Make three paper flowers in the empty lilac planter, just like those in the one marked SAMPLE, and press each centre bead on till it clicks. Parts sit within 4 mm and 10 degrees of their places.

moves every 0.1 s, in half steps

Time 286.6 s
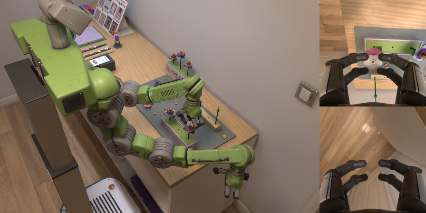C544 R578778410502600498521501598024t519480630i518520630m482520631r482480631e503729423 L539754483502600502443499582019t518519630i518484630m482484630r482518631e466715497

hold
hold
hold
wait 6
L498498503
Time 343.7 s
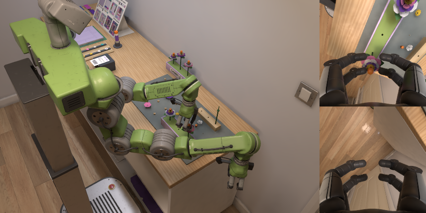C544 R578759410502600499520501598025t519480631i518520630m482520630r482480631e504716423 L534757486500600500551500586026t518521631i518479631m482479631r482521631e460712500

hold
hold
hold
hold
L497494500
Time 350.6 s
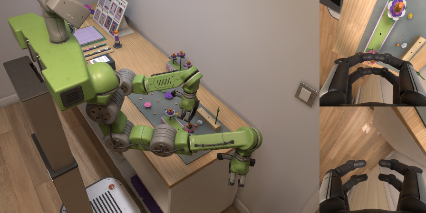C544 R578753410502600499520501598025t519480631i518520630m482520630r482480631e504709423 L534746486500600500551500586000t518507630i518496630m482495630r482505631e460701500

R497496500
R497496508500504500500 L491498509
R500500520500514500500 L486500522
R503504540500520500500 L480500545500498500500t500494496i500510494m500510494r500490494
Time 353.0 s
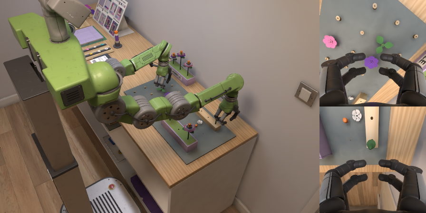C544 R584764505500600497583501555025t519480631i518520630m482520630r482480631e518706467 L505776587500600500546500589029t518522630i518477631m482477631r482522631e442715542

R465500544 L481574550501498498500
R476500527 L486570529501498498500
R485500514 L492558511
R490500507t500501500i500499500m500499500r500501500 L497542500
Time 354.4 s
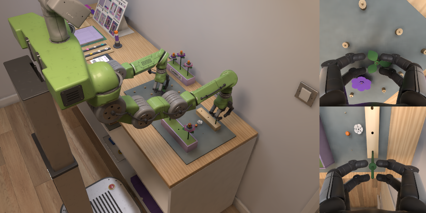C544 R579765511500600497583501555016t519484631i518516630m482516630r482485630e515707470 L504793592501600500544500590029t518522630i518477631m482477631r482522631e441721546

Rm500501501
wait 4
L500498497
hold
hold
hold
Lt500493500i500505500m500505500r500495500
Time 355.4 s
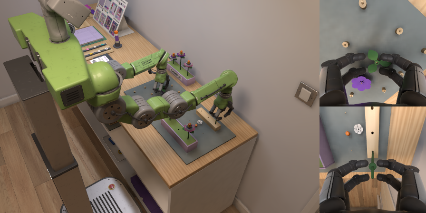C544 R579765511500600497583501555016t519484631i518516631m482516631r482485631e515707470 L504793592501600500544500590029t518522630i518477631m482477631r482522631e442721546

hold
Li500505500m500505500r500495500
Lt500498500i500505500m500505500r500495500
Lt500499500i500505500m500505500r500496500
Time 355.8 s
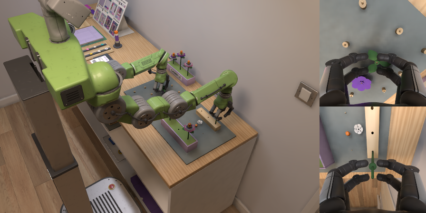C544 R579765511500600497583501555016t519484631i518516631m482516631r482485631e515707470 L504792592501600500544500590016t518515630i518484631m482484631r482516631e442721546

Lt500498500
Lt500501500i500502499m500502499r500498499
R497498498 L497500498t500501499i500502498m500503498r500497498
Lt500499499i500504498m500504498r500495498
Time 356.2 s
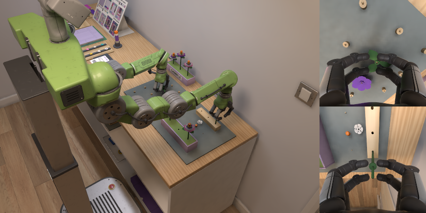C544 R579765511500600497583501555016t519484631i518516631m482516631r482485631e515707470 L504792592501600500544500590015t518516630i518486630m482485631r482515631e442721546

Li500503499
Lr500496499
hold
Rt500501500i500499500m500499500r500501500
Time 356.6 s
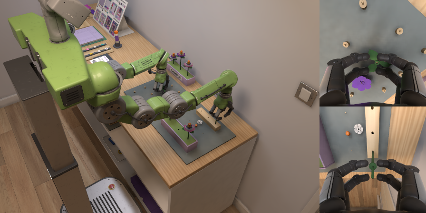C544 R579765511500600497583501555016t519484631i518516631m482516631r482485631e515707470 L504792592501600500544500590014t518516630i518486630m482485631r482514631e441721546

R496498499t500503498i500496498m500496498r500504498
R494498501t500501500i500499500m500499500r500501500
Rt500502499i500497499m500497499r500503499
Rt500500501i500500501m500500501r500500501
Rt500501500i500498500m500498500r500502500
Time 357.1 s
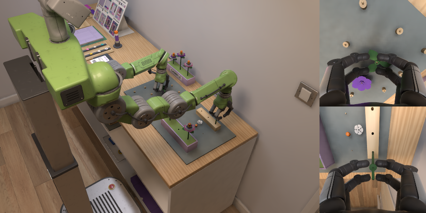C544 R579765512500600497583501555010t519487630i518513630m482513630r482488630e515708470 L504792592501600500544500590014t518516630i518486630m482485631r482514631e441721546

Ri500500501m500500501r500499501
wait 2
Rt500505500i500495500m500495500r500505500
Rr500505500
Ri500495500m500495500r500505500
Rt500499500i500500499m500495500r500505500
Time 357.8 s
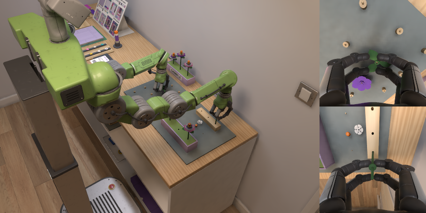C544 R579765512500600497583501555003t519491631i518510631m482509631r482491631e515708470 L504792592501600500544500590014t518516630i518486630m482485631r482514631e441721546

Rt500500499i500498498m500499499r500501499
Rt500502498i500495497m500497497r500503497
Rt500503498i500494497m500496497r500504497
Rt500503499
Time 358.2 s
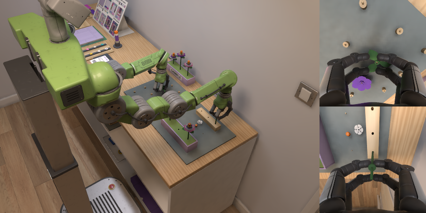C544 R579765512500600497583501555002t519490630i518509630m482507629r482493629e515708470 L504792592501600500544500590014t518516630i518486630m482485631r482514631e441721546

Ri500495498
R498494499
R498490499t500503498
R498482499
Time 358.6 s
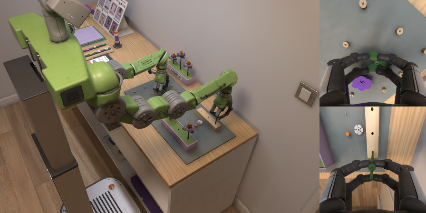C544 R579764512500600497583501555002t519490630i518508630m482506629r482494629e515707470 L504792592501600500544500590014t518516630i518486630m482485631r482514631e441721546

R497478498
R497474498 L498498499
R497472498
R497468498
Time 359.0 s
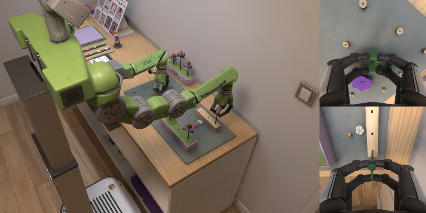C544 R579759512501600498583501555002t519490630i518508630m482506629r482494629e515706470 L504792592501600500544500590014t518516630i518486630m482485631r482514631e442721546

R497468498
R494464498
R485456497e497480500 Le505500504
R469456495
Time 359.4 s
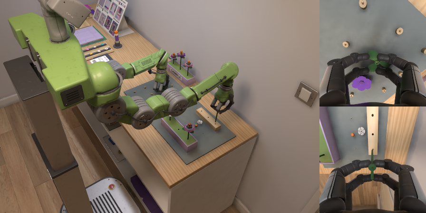C544 R578752511501600498583501555002t519491630i518508630m482506629r482494629e515703470 L504792592501600500544500590014t518516630i518486630m482485631r482514631e442721546

R448470494
R430488494 L496498499
R423494494 L497496500
R423496494
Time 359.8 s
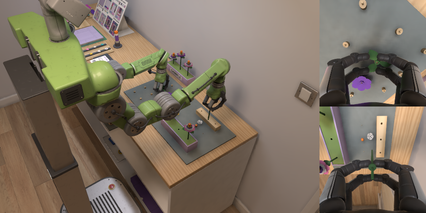C544 R566748510501600498583500555002t519491630i518508630m482506629r482494629e506708468 L504792592501600500544500590014t518516630i518486630m482485631r482514631e442721546

R424498492
R425498490
R427498489
R427498484
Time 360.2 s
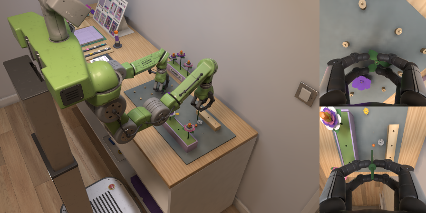C544 R551747509502600498583500555002t519491630i518508630m482506629r482494629e495713464 L504792592501600500544500590014t518516630i518486630m482485631r482514631e442721546

R430498474 L497496498
R431498465
R432498461 L498496499
R435500460
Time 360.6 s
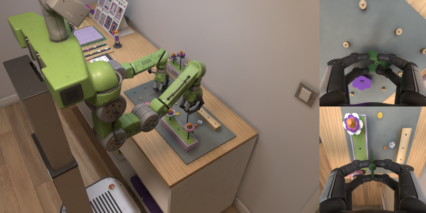C544 R538747503501600498583500555002t519491630i518508630m482506629r482494629e483714456 L504792592501600500544500590014t518516630i518486630m482485631r482514631e442721546

R441502462
R452510470
R470518483 Le503490502
R486522492t500503499i500496498
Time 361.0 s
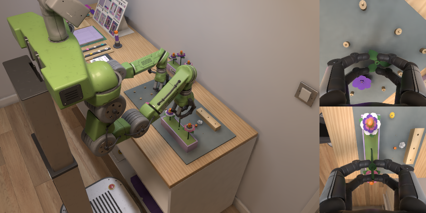C544 R528748497501600498583500555002t519491630i518508630m482506629r482494629e475716450 L504792592501600500544500590014t518516630i518486630m482485631r482514631e442720547

R495516496t500502499i500497499m500499499r500501499
hold
hold
R497498498t500502499
